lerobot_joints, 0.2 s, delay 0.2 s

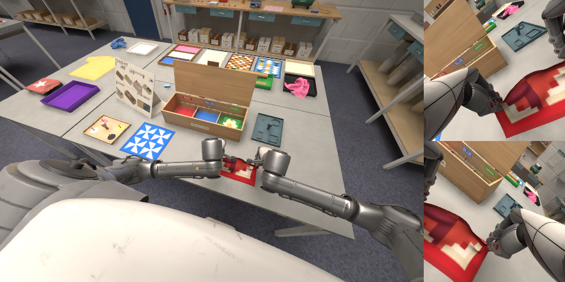R joints 37 39 -77 121 10 -83 84, 504 -81 95, -5 -1 -100, 99 10 -5, 0, tips 17 43 133, 26 53 135, 6 53 135, -12 51 132. L joints 19 31 -60 123 -1 -94 75, 479 113 95, -5 -1 -100, -99 -10 5, 0, tips 16 -38 136, 26 -52 135, 8 -53 136, -11 -52 132. Torso joints 854. Base. Head 20 54. Camera 123 25 742, 54 20 -82, 34 -94 0
{"right_j1.pos": 37.4, "right_j2.pos": 39.2, "right_j3.pos": -76.7, "right_j4.pos": 121.1, "right_j5.pos": 10.0, "right_j6.pos": -82.9, "right_j7.pos": 83.8, "right_grip.pos": 0, "right_thumb_x.pos": 17.3, "right_thumb_y.pos": 42.9, "right_thumb_z.pos": 133.5, "right_index_x.pos": 26.0, "right_index_y.pos": 52.6, "right_index_z.pos": 135.2, "right_middle_x.pos": 5.8, "right_middle_y.pos": 52.8, "right_middle_z.pos": 134.8, "right_ring_x.pos": -11.6, "right_ring_y.pos": 51.4, "right_ring_z.pos": 131.8, "left_j1.pos": 19.4, "left_j2.pos": 31.2, "left_j3.pos": -59.7, "left_j4.pos": 123.3, "left_j5.pos": -0.7, "left_j6.pos": -94.1, "left_j7.pos": 74.5, "left_grip.pos": 0, "left_thumb_x.pos": 16.3, "left_thumb_y.pos": -37.7, "left_thumb_z.pos": 136.1, "left_index_x.pos": 26.1, "left_index_y.pos": -51.9, "left_index_z.pos": 135.0, "left_middle_x.pos": 8.0, "left_middle_y.pos": -52.8, "left_middle_z.pos": 136.3, "left_ring_x.pos": -11.3, "left_ring_y.pos": -51.5, "left_ring_z.pos": 131.7, "t1.pos": 854.1, "forward.pos": 0.0, "left.pos": 0.0, "turn_left.pos": 0.0, "pan.pos": 20.1, "tilt.pos": 54.5}

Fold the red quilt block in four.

{"right_j1.pos": 37.9, "right_j2.pos": 39.5, "right_j3.pos": -74.9, "right_j4.pos": 126.9, "right_j5.pos": 14.2, "right_j6.pos": -89.7, "right_j7.pos": 84.6, "right_grip.pos": 0, "right_thumb_x.pos": 19.3, "right_thumb_y.pos": 62.8, "right_thumb_z.pos": 125.5, "right_index_x.pos": 21.5, "right_index_y.pos": 39.8, "right_index_z.pos": 129.3, "right_middle_x.pos": 5.6, "right_middle_y.pos": 47.2, "right_middle_z.pos": 132.0, "right_ring_x.pos": -11.6, "right_ring_y.pos": 51.3, "right_ring_z.pos": 131.8, "left_j1.pos": 20.2, "left_j2.pos": 31.4, "left_j3.pos": -58.0, "left_j4.pos": 128.4, "left_j5.pos": 3.6, "left_j6.pos": -99.6, "left_j7.pos": 72.5, "left_grip.pos": 0, "left_thumb_x.pos": 20.1, "left_thumb_y.pos": -68.0, "left_thumb_z.pos": 124.3, "left_index_x.pos": 21.6, "left_index_y.pos": -39.3, "left_index_z.pos": 129.5, "left_middle_x.pos": 6.0, "left_middle_y.pos": -43.6, "left_middle_z.pos": 131.3, "left_ring_x.pos": -11.3, "left_ring_y.pos": -51.5, "left_ring_z.pos": 131.7, "t1.pos": 854.7, "forward.pos": 0.0, "left.pos": 0.1, "turn_left.pos": 0.0, "pan.pos": 20.1, "tilt.pos": 54.5}
